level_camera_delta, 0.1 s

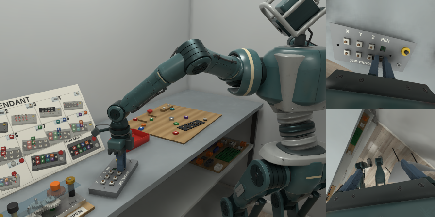R 662 344 1420, 0 100 0, 98 0 18, 110. L -146 512 856, 0 100 0, 25 0 97, 12. Base. Camera 549, 0 33 95, 100 0 0

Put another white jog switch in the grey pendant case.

L500501500500499500515 B500500500
